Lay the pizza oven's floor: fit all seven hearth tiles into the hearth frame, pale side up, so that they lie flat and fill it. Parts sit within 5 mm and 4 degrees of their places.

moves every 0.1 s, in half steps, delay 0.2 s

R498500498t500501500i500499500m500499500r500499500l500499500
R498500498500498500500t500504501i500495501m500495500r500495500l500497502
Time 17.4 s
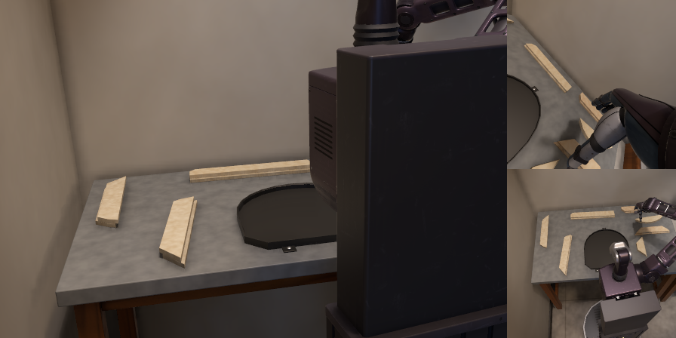C518 R571563583500600500471500596080t513490603i518589604m503590605r489590602l476588586e628506516

R499504496500496500500i500493501
R501510494500492500500t500507501i500493501m500495500r500495500
R503516492500486500500i500496500m500495500r500495500l500497501
R505524489500480500500t500505501i500498500m500499500l500496502
R508532485500474500500t500517501i500492501m500495500
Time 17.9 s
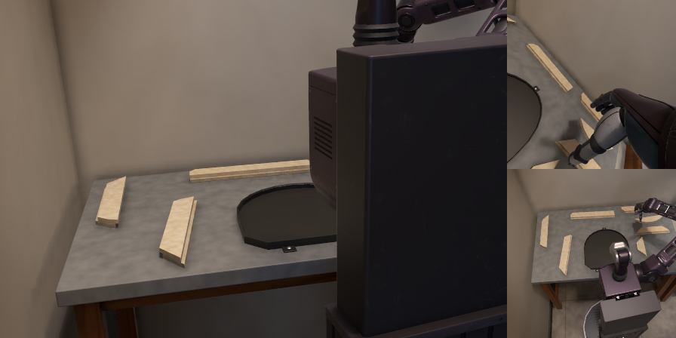C518 R571564582500600500468500595074t513496605i518581606m503584605r490584602l476585587e630508516

R510538483500468500500t500506501i500497501m500498500
R510540483500466500500t501515500i500492501m500495500
R510544483500464500500t500491499i500505499m500501500
R512544482500462500500i500505499m500501500
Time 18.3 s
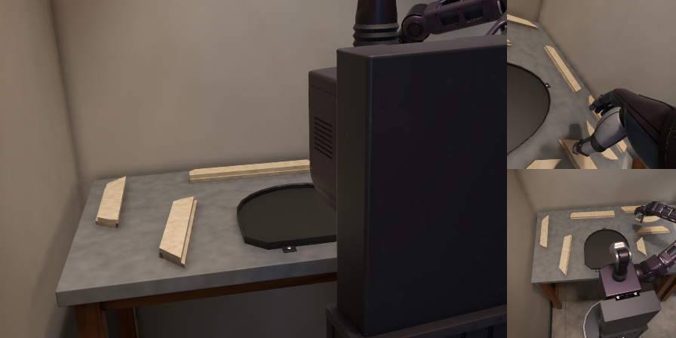C518 R573572579500600500448500585057t513508606i518575606m503579605r490581602l476581589e636516515

R512544482500462500500
R510544485500464500500
R510546485500464500500
R510546483500462500500
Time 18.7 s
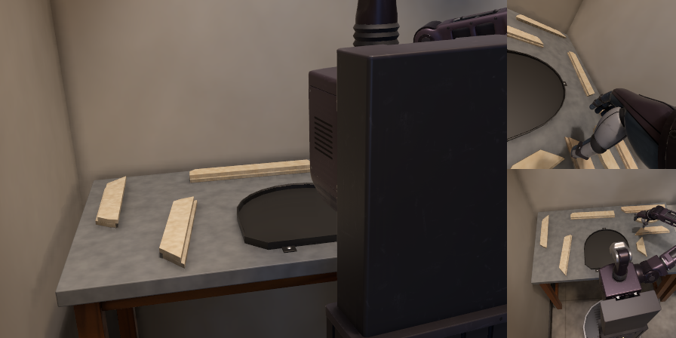C518 R576580576500600500430500571068t513499605i518580606m503580605r490581602l476581589e641526515

R512544482500462500500
R512544482500464500500
R512544480500464498500
R510546481502462500500
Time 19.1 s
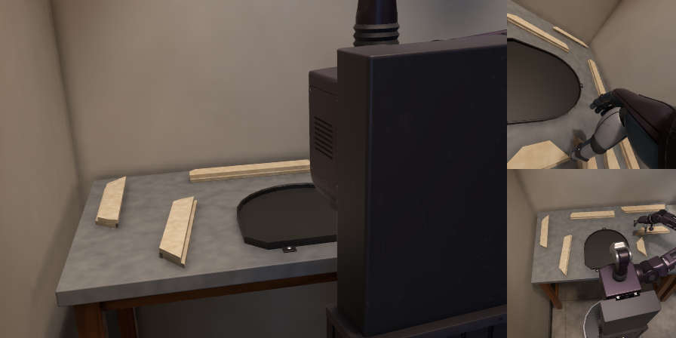C518 R578589573500600500414500551069t513498605i518580606m503580605r490581602l476581589e644535515

R510546481502462500500
R510546483500464500500
R510544483500464498500
R510544485500462498500
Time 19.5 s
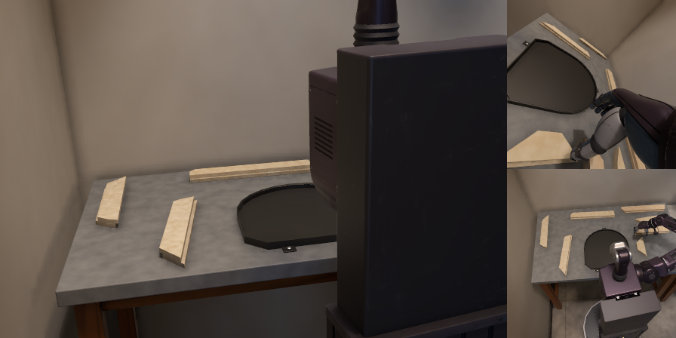C518 R581599569500600500404499527069t513498605i518580606m503580605r490581602l476581589e645539516

R510542485500464500500
R510540485500466500500
R508534485500472500500
R506526487500478500500
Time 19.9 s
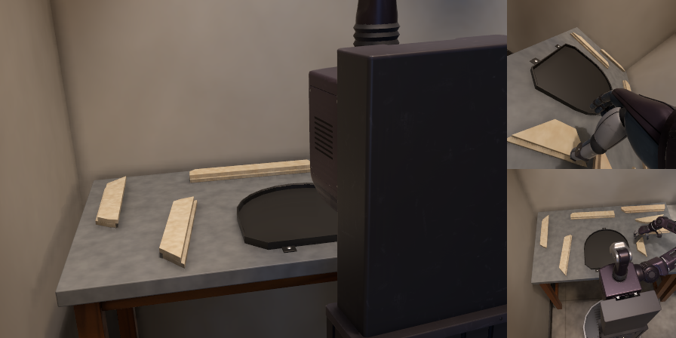C518 R583609565500600500400500499069t513498605i518580606m503580605r490581602l476581589e643541519

R505518489500484500500
R503514494500488500500e493494509
R501508496
hold
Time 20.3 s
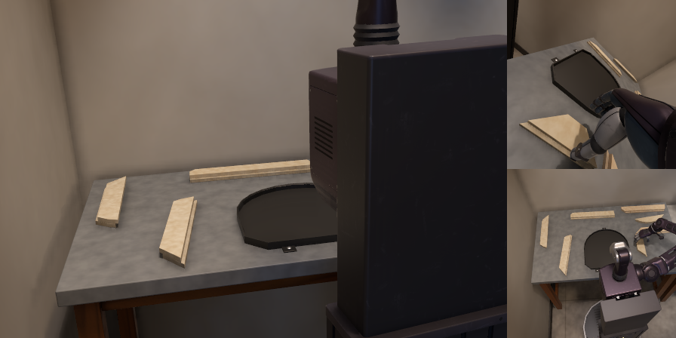C518 R585613563499600500401499487069t513498605i518580606m503580605r490581602l476581589e642542521

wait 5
R498498498
hold
hold
R498500498m500499500r500499500
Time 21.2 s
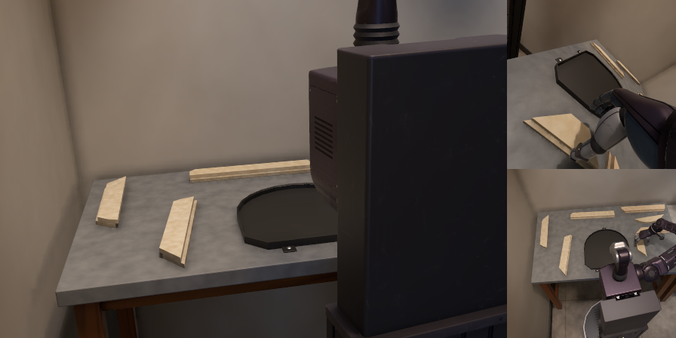C518 R585613563500600500401500485069t513498605i518580606m503580605r490581602l476581589e642541521

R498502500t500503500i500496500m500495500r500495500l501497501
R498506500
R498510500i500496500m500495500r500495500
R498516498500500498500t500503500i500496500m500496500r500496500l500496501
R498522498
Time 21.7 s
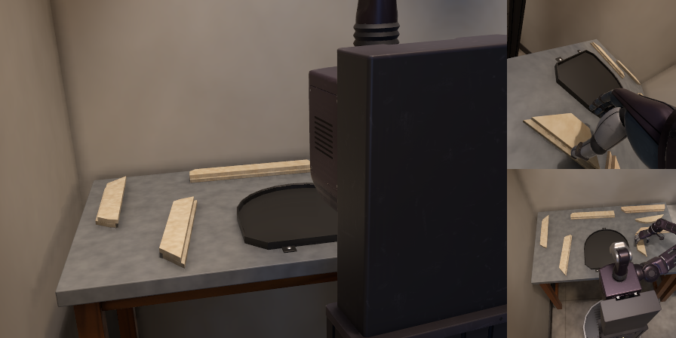C518 R585615563500600500401500485062t513501605i518576606m503575605r490576602l477578590e641541522

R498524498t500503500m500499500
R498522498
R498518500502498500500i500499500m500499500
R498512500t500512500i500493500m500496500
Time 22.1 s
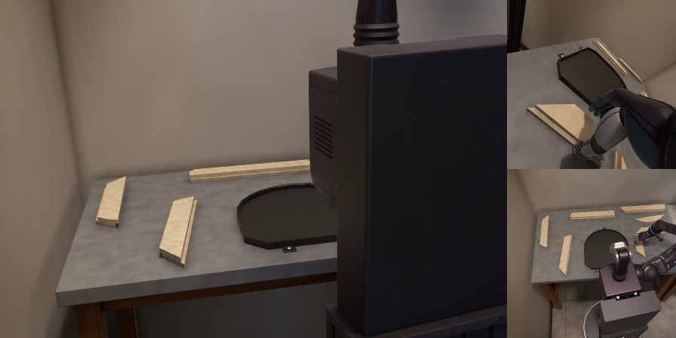C518 R585619563500600500401500485056t513504605i518573606m503573605r490573602l477575591e640542523

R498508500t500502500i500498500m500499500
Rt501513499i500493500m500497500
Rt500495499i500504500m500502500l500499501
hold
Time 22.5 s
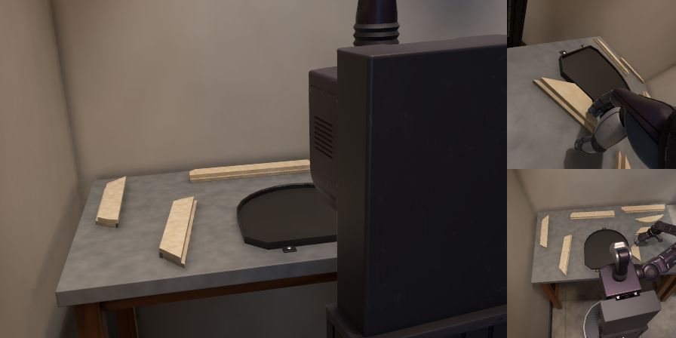C518 R585622564500600500401501484046t513511605i518569606m504571605r490573602l477575591e639543524

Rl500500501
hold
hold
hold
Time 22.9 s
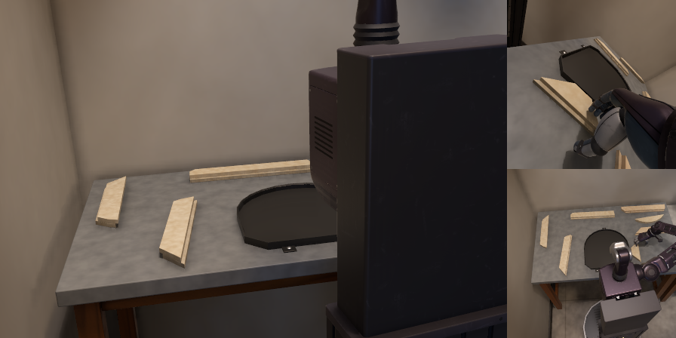C518 R585621564500600500401501485054t513506604i518573606m503572605r490573602l477573592e639543524

R495498495t500496500i500504500m500504500r500504500l500505498
R491498491500502500500
R484496482
R479494474500502500500
R474494467500502500500m500501500l499504499
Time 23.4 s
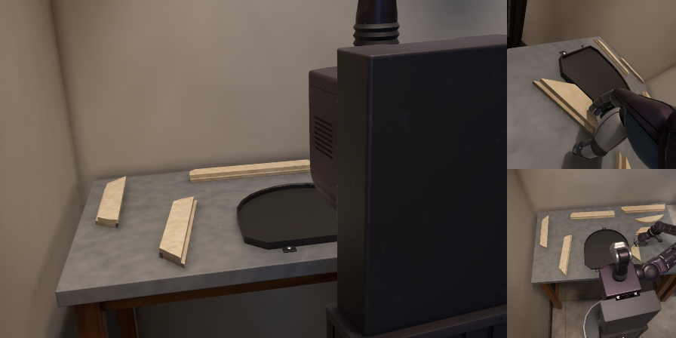C518 R584621563500600500401500485060t513503604i518576606m503576605r490577602l478575592e640543524

R473498463500504500500
R473502465
R476504469
R481502478500502500500
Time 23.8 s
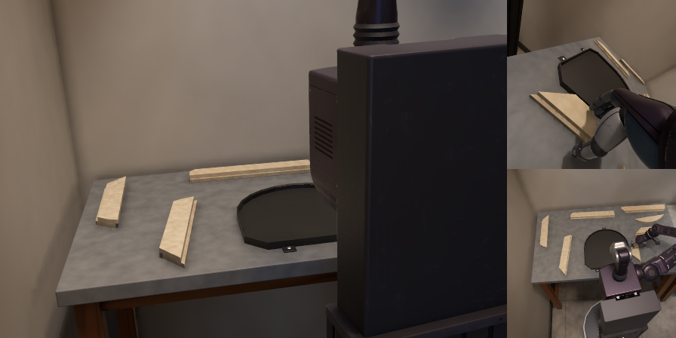C518 R579621556501600500401501487062t513502604i518576606m503577605r490577602l477578591e641542522

R488502485
R493500493
hold
hold
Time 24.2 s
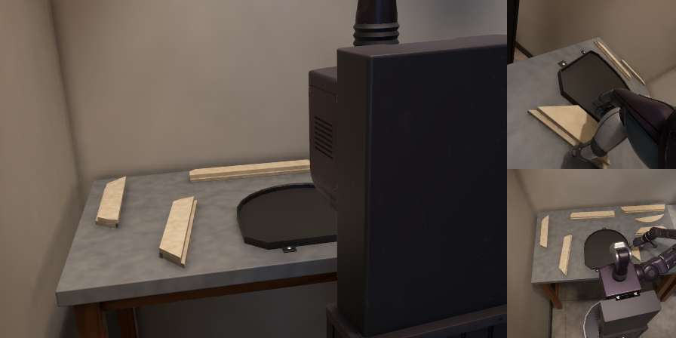C518 R576621552500600500401500488062t513502604i518576606m503577605r490577602l477578590e641541522

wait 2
R498502498
R498504498
R498504500
R498504500
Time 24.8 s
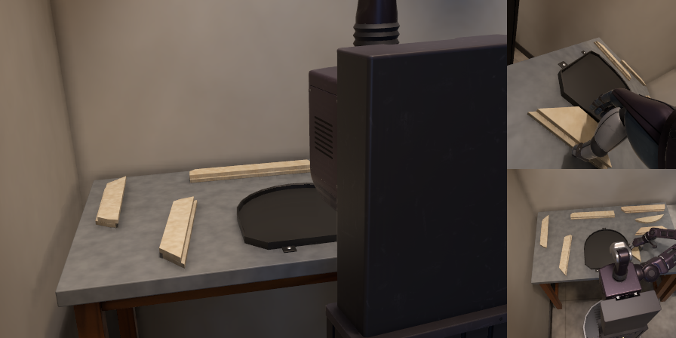C518 R576622552500600500401500488062t513502604i518576606m503577605r490577602l477578591e640541522

R500504498
hold
R500502498
R498502498
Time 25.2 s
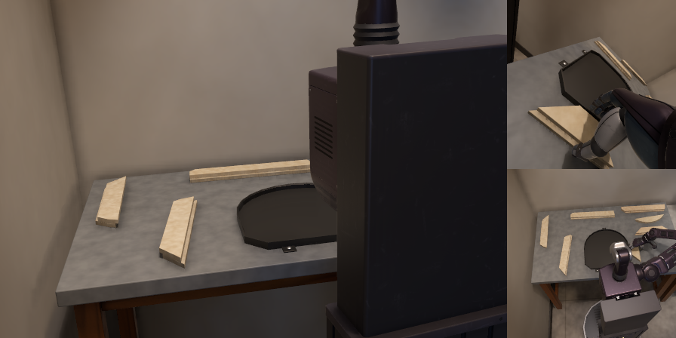C518 R576623552500600500401500488062t513502604i518576606m503577605r490577602l477578590e640542523

R498502498
R498502498
R498502498
R498502498
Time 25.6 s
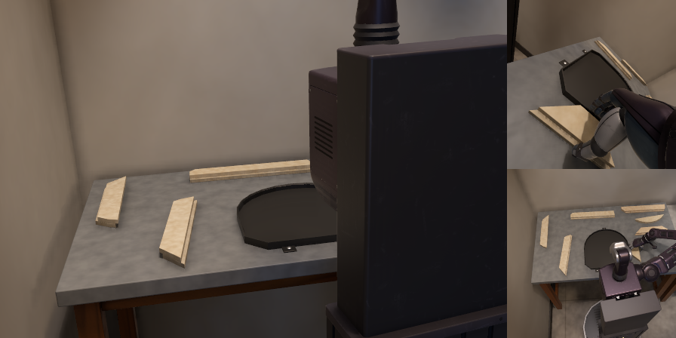C518 R576623552500600500401500488062t513502604i518576606m503577605r490577602l477578590e640542523

R498502498
hold
hold
R500500500
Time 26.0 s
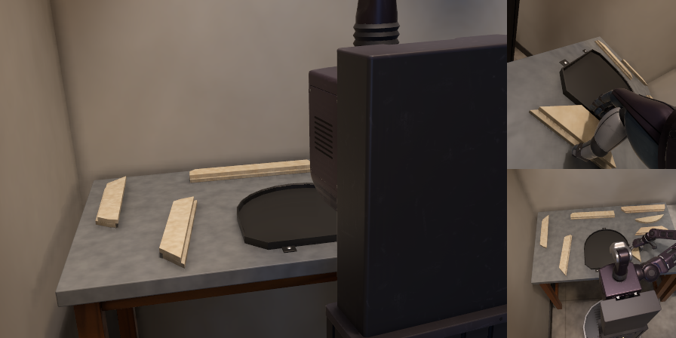C518 R576624552500600500401500488062t513502604i518576606m503577605r490577602l477578590e640542523

hold
R498500498
R498500498
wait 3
R502498500
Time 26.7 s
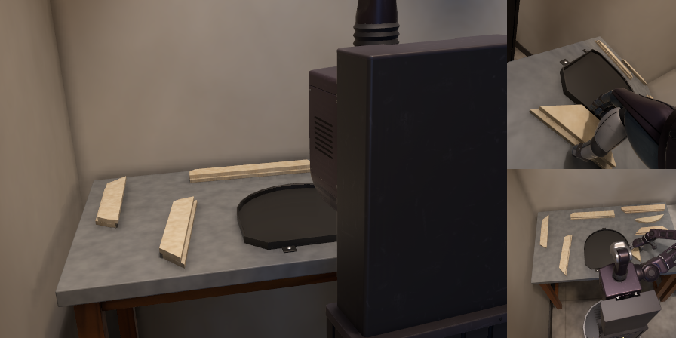C518 R576624552500600500401500488062t513502604i518576606m503577605r490577602l477578590e640542523

R506498499
R508500499
R508500501
R506500501
R506500501
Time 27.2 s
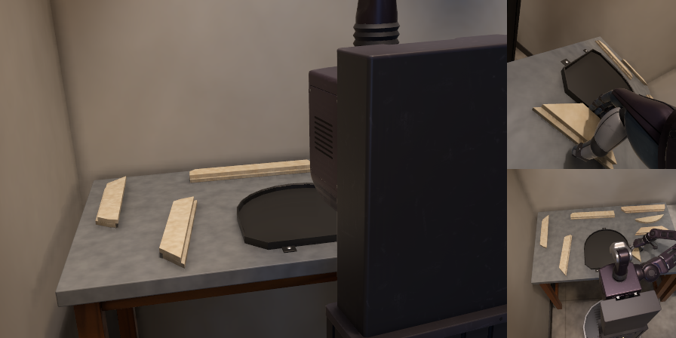C518 R577624552500600500401500488062t513502604i518577606m503577605r490577602l477578590e641543522

R508502499
R508502499498500500500m500498500
R506500499m500497500
R504502499m500496500
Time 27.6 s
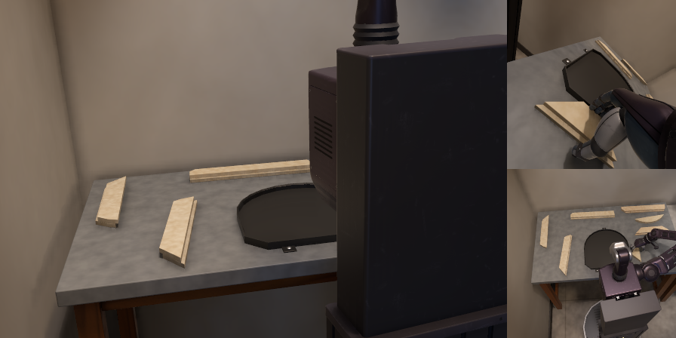C518 R579624552500600500401500488063t513502604i518577606m503579605r490577602l477578590e642543521

hold
R498504498m500495500
R496506499e493492509
R496508499
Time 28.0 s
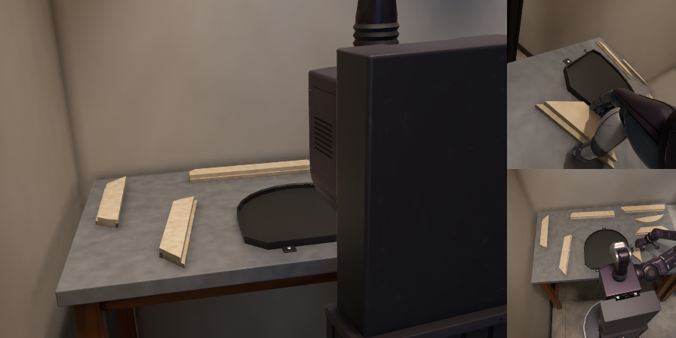C518 R579624552499600500401499488063t513502604i518576606m503578605r490577602l477578590e642544521

R496510499m500495501e489490511
R498500500500500500500m500496501
R502500500500500498500i500502499
hold
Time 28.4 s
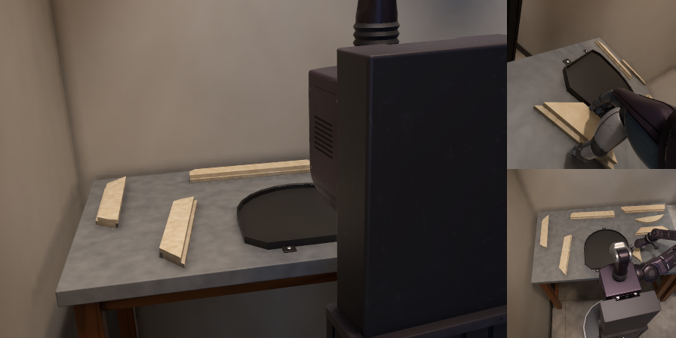C518 R579624552499600500401499488061t513502604i517575606m503576605r490577602l477578590e641542522

hold
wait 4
R502502498
R500502498
R496502499
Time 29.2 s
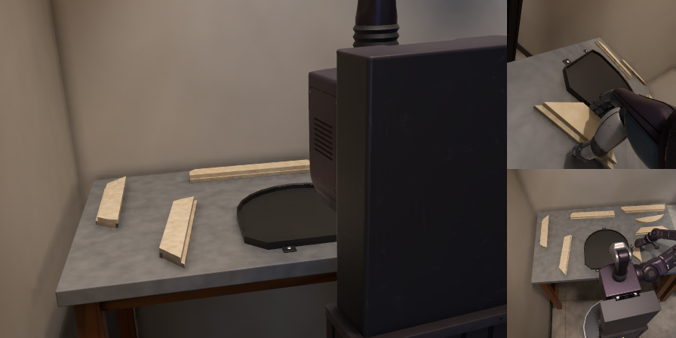C518 R579624552499600500401499488062t513502604i518577605m503577605r490577602l477578590e641542521

R492500499499500496500m501497500
R490502499499502496500
R492502499
R494504499i500499501m500501501
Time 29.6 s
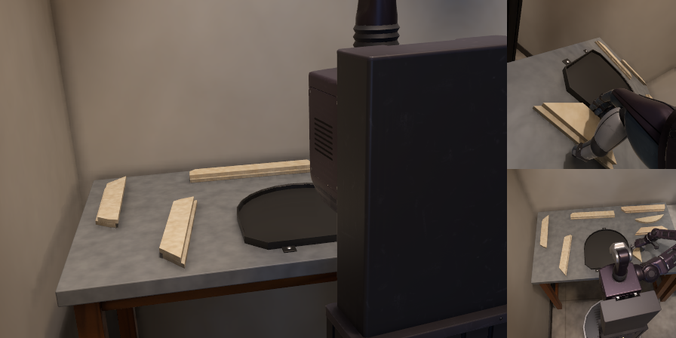C518 R578624552500600500401500488061t513502604i518577605m503575605r490577602l477578590e640541523

R498506498
R498508498m499504501
R498500500m499505501
Rm500506501
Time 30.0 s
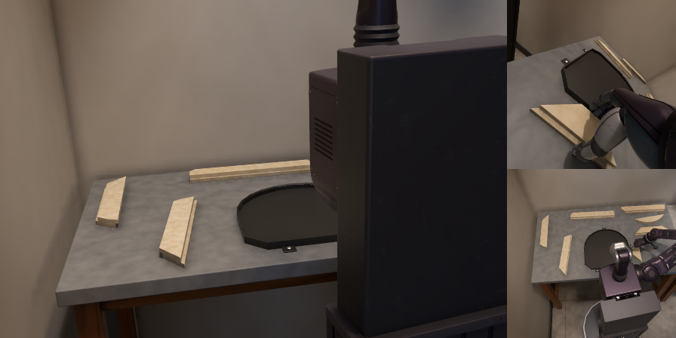C518 R578624552500600500401500489060t513502604i517577606m504572605r490577602l477578590e640541523

R498500500m500506501
Rm500501500
hold
hold
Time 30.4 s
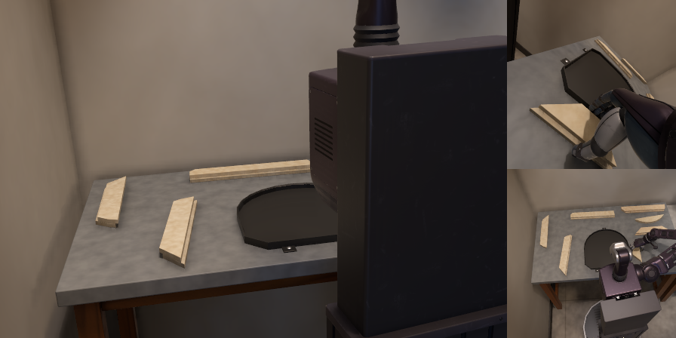C518 R578624553501600499401501489062t513502604i517576606m503578606r490577602l477578590e640541523

hold
R498500498
R498502498502500500500
hold
R500504498
hold
